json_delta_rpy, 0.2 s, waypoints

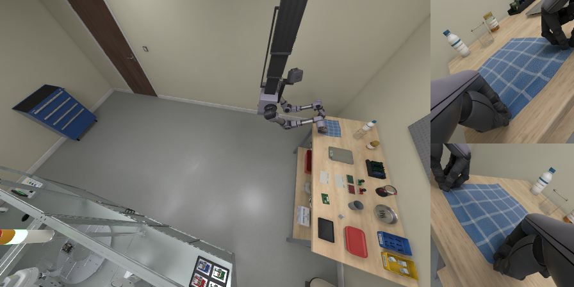R 652 -98 115, -4 8 -100, 92 38 0, 0, tips 14 40 125, 21 52 126, 5 58 124, -11 40 60, -27 38 55. L 659 100 115, -2 -8 -100, -93 37 -1, 0, tips 12 -44 124, 20 -48 125, 5 -57 124, -11 -48 121, -28 -49 109. Base. Camera -120 -1334 1594, -22 48 -85, 96 26 -11

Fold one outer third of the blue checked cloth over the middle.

{"right": {"position": {"x": -1.5, "y": 0.1, "z": -1.5}, "rotation": {"roll": -0.1, "pitch": 0.1, "yaw": -0.2}, "thumb": {"thumb_x": 1.7, "thumb_y": 11.0, "thumb_z": -3.6}, "index": {"index_x": -0.9, "index_y": -9.1, "index_z": -2.7}, "middle": {"middle_x": 0.0, "middle_y": -0.1, "middle_z": 0.0}, "ring": {"ring_x": 0.0, "ring_y": 1.0, "ring_z": -3.0}, "little": {"little_x": 0.0, "little_y": 1.0, "little_z": -2.0}}, "left": {"position": {"x": -1.4, "y": 1.1, "z": -0.5}, "rotation": {"roll": 0.1, "pitch": 0.1, "yaw": 0.2}, "thumb": {"thumb_x": 4.3, "thumb_y": -12.1, "thumb_z": -4.4}, "index": {"index_x": -0.7, "index_y": 6.0, "index_z": -2.6}, "middle": {"middle_x": 0.0, "middle_y": 1.0, "middle_z": 0.0}, "ring": {"ring_x": 0.3, "ring_y": 0.1, "ring_z": 0.0}, "little": {"little_x": -0.1, "little_y": -0.3, "little_z": 0.0}}}
